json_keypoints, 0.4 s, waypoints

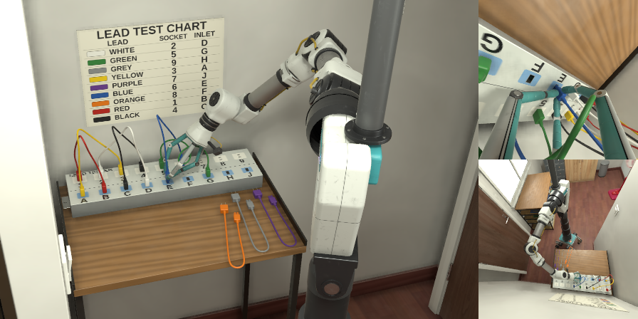R 492 -584 897, 54 22 -81, 70 43 58, 10, tips 0 -6 196, 14 7 198, -13 4 198. Base. Camera 100 1110 2116, 8 -83 -56, -99 -12 3
{"arm": {"points": [427.4, -609.8, 994.1, 481.8, -590.4, 887.8, 503.0, -577.4, 905.4], "thumb": [0.0, -5.6, 195.7], "index": [13.9, 7.0, 198.5], "middle": [-13.1, 4.1, 198.0]}, "base": [0.0, 0.0, 0.000]}

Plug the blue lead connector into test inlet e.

{"arm": {"points": [428.1, -609.3, 985.3, 477.5, -592.4, 875.1, 507.9, -573.8, 900.2], "thumb": [0.0, 11.5, 188.7], "index": [-18.7, -11.0, 183.0], "middle": [19.9, -11.4, 182.5]}, "base": [0.0, -0.1, 0.000]}
